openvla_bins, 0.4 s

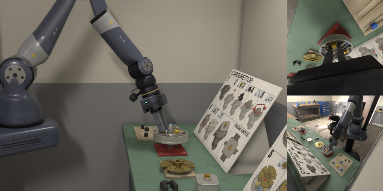R 69 113 1325, 36 93 2, 40 -17 90, 17. Camera 1276, 2 -98 -20

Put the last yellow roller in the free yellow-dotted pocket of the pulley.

135 93 144 128 97 113 65
